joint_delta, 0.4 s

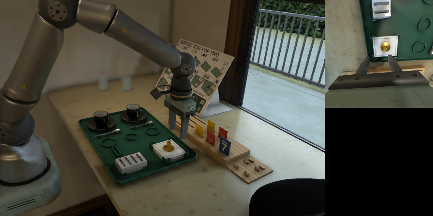R joints 32 23 13 100 -6 59 -18, 503 -191 108, -1 0 -100, -1 100 0, 54. Torso joints 521. Base. Camera 39 -835 566, 48 77 -43, 86 -51 3

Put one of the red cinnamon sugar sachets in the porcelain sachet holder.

R448645493271479578519500 B500500500
